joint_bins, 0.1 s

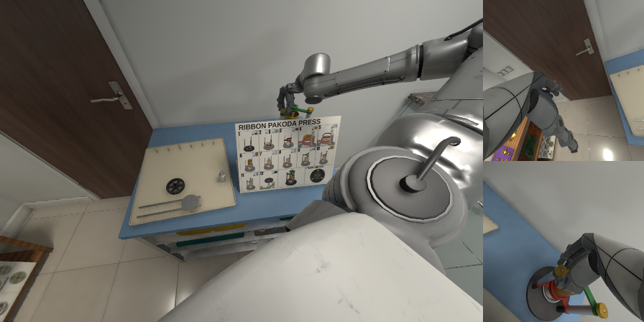R joints 94 108 -120 119 54 -38 67, 535 -577 221, -2 -1 -100, 95 -30 -2, 24, tips 15 31 134, 26 71 136, 6 71 135, -11 43 71. L joints 62 69 -19 124 75 -106 57, 582 313 465, 0 0 -100, -100 0 0, 104, tips 9 10 133, 25 -112 135, 7 -113 135, -11 -113 131. Torso joints 747. Base. Head -35 50. Camera 116 -45 641, 52 -36 -77, -57 -82 0

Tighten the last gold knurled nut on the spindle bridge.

130 128 131 122 166 136 72 49 128 129 128 128 130 128 128 129 128 128 128 128 128 128 128 128 128 128 128 255 128 128 128 128 128 128 128 128 128 128 128 128 128 128 128 128 128 128
